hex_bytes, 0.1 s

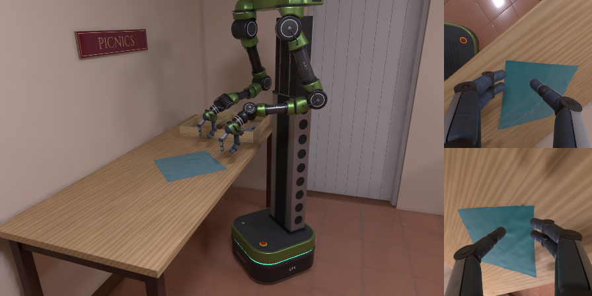R -123 611 1941, -31 94 -14, 88 34 34, 40, tips 0 -29 145, 12 28 147, -12 28 147. L 7 611 1664, -31 94 -14, -83 -34 -45, 39, tips 0 29 145, 12 -28 147, -12 -28 146. Base. Camera 726, -1 34 94, 100 3 0

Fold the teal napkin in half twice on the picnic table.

7F27667C579A8047FBAEC8008008008008008008008008007F38977CD868802805AF9800800800800800800800800800800800800
